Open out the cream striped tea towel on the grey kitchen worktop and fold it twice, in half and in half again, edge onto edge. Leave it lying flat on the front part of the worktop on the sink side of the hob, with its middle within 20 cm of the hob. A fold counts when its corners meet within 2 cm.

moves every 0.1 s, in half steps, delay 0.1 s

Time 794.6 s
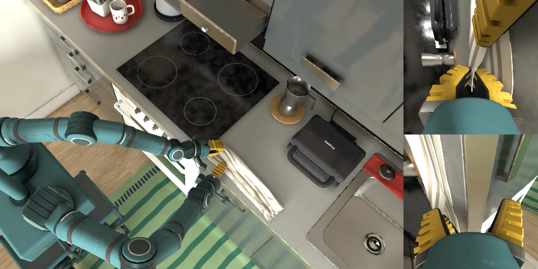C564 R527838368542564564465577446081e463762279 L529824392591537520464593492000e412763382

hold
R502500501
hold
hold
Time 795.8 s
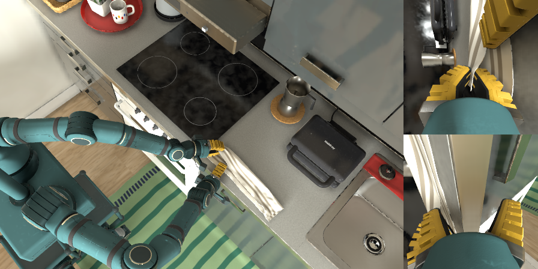C564 R527841368542564564465577446081e463769276 L528824392591537520464593492000e412763382

R500508500e497522489
R501508498e498512495
R500506500e502508501
R499506502
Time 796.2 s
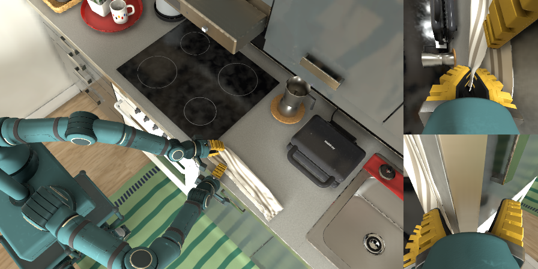C564 R527842368542564564465577446081e462773275 L528824392591537520464593492000e412763382

R499506502
hold
hold
hold
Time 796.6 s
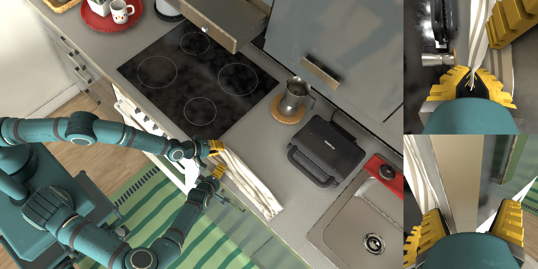C564 R527843368542564564465577446082e463774275 L528824392591537520464593492000e412763382

hold
hold
hold
hold
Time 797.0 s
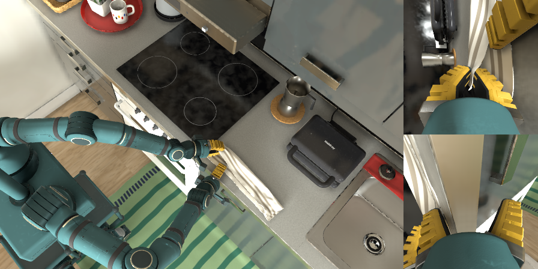C564 R527843368542564564465577446082e463774275 L528824392591537520464593492000e412763382

hold
hold
hold
hold
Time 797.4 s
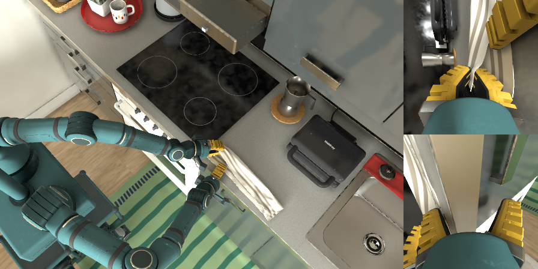C564 R527843368542564564465577446082e463774275 L528824392591537520464593492000e412763382

hold
hold
hold
hold
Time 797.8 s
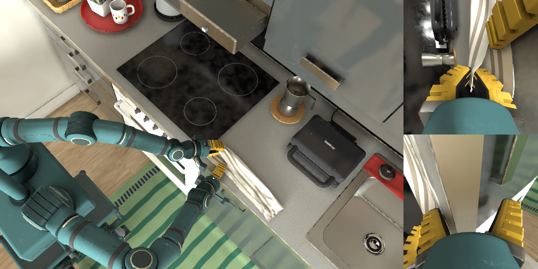C564 R527843368542564564465577446082e463774275 L528824392591537520464593492000e412763382

hold
hold
hold
hold
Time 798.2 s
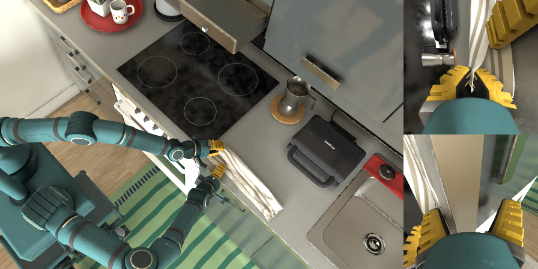C564 R527843368542564564465577446082e463774275 L528824392591537520464593492000e412763382

hold
hold
hold
hold
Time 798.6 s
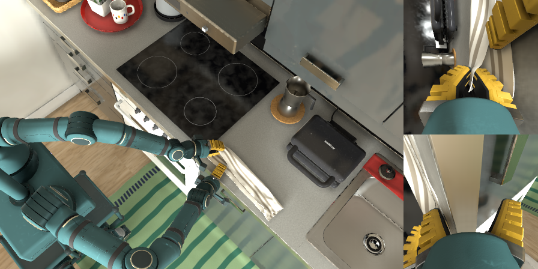C564 R527843368542564564465577446082e463774275 L528824392591537520464593492000e412763382

hold
hold
hold
hold
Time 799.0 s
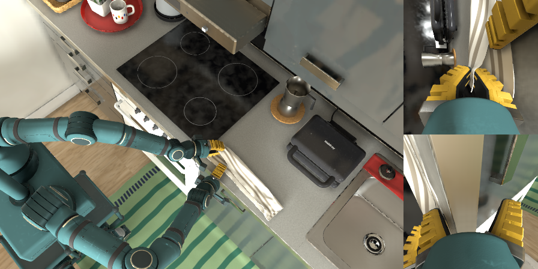C564 R527843368542564564465577446082e463774275 L528824392591537520464593492000e412763382

hold
hold
hold
hold
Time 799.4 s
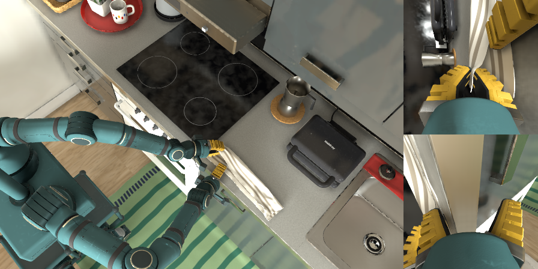C564 R527843368542564564465577446082e463774275 L528824392591537520464593492000e412763382

hold
hold
hold
hold
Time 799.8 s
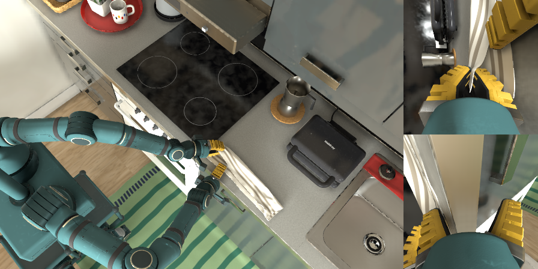C564 R527843368542564564465577446082e463774275 L528824392591537520464593492000e412763382

hold
hold
hold
hold
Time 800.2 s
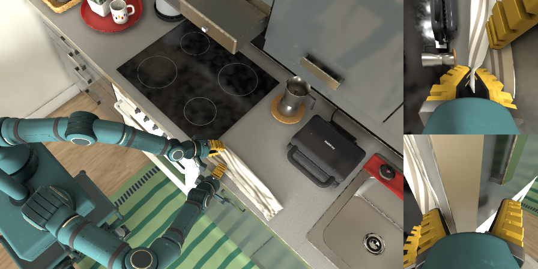C564 R527843368542564564465577446082e463774275 L528824392591537520464593492000e412763382

hold
hold
hold
hold
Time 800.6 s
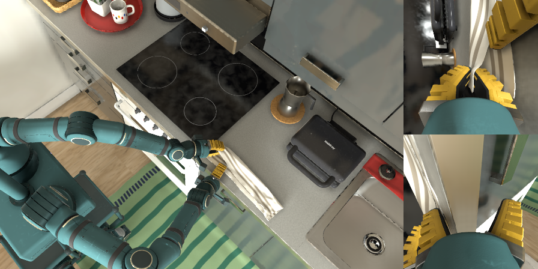C564 R527843368542564564465577446082e463774275 L528824392591537520464593492000e412763382

hold
hold
hold
hold
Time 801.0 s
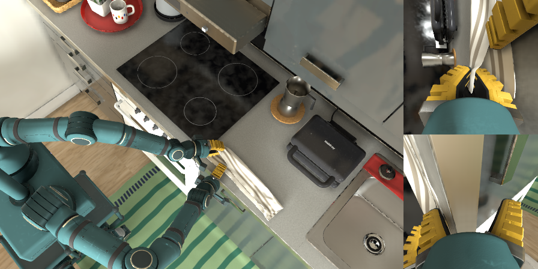C564 R527843368542564564465577446082e463774275 L528824392591537520464593492000e412763382

hold
hold
hold
hold
